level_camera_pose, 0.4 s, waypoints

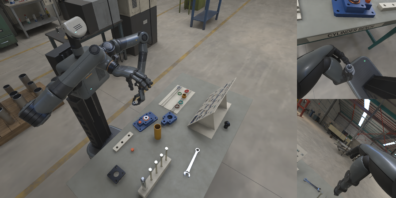R -69 507 601, 46 86 -22, 78 -50 -37, 96, tips 17 -13 122, 29 106 123, 6 107 125, -18 107 121. L -183 1082 1052, -72 68 -12, -59 -51 63, 11, tips 16 -26 123, 25 -63 125, 6 -45 64, -14 -42 57. Base. Camera 1839, -4 70 71, 100 6 0
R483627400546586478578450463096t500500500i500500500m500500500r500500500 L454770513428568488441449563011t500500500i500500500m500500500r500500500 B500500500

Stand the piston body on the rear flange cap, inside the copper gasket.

L466750510434572521458442570000t503485496i499514495
